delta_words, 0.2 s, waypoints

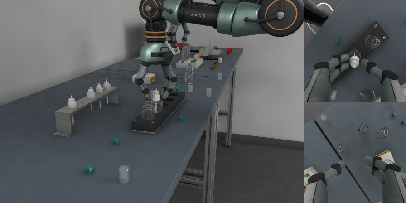R 119 152 1447, 0 100 0, -70 0 -72, 45, tips 0 -32 145, 12 30 146, -12 30 147. L 11 237 888, 0 100 0, -91 0 -41, 29, tips 0 23 145, 12 -23 147, -12 -22 147. Base. Camera 1164, 0 28 96, 100 0 0

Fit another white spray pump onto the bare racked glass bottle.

R right 0 open 1t500500500i500499500m500500500 L left 1 up 12 open 1t500500500i500500500m500500500 B500500500
